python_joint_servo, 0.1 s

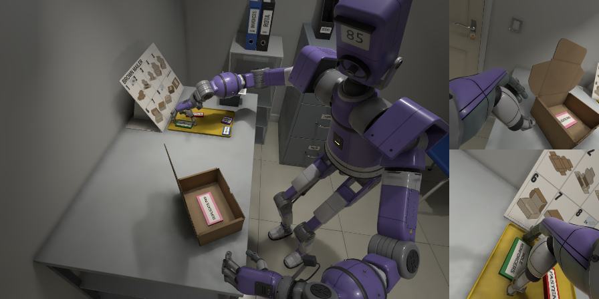R joints 40 62 -13 89 36 -63 47, 515 -512 19, 1 -1 -100, 82 -58 2, 96, tips 15 -9 124, 24 103 125, 7 103 126, -10 40 66. L joints 56 42 -9 80 98 -66 0, 575 237 141, -6 -81 -59, -97 17 -14, 40, tips 15 -19 125, 22 -75 125, 4 -74 125, -13 -75 122. Torso joints 421. Base. Camera 740 446 805, -31 -63 -71, -92 39 4
right.servo_j([0.693, 1.075, -0.227, 1.560, 0.621, -1.104, 0.824])
right.gripper.move(0.096)
right.move_thumb(0.015, -0.009, 0.124)
right.move_index(0.024, 0.103, 0.125)
right.move_middle(0.007, 0.103, 0.126)
right.move_ring(-0.010, 0.040, 0.066)
left.servo_j([0.970, 0.739, -0.153, 1.399, 1.718, -1.146, 0.006])
left.gripper.move(0.040)
left.move_thumb(0.015, -0.019, 0.125)
left.move_index(0.022, -0.075, 0.125)
left.move_middle(0.004, -0.074, 0.125)
left.move_ring(-0.013, -0.075, 0.122)
torso.move(0.421)
base.move(0.000, 0.000, 0.000)

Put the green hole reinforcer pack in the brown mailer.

right.move_thumb(0.015, -0.007, 0.124)
right.move_index(0.024, 0.101, 0.126)
right.move_middle(0.007, 0.102, 0.125)
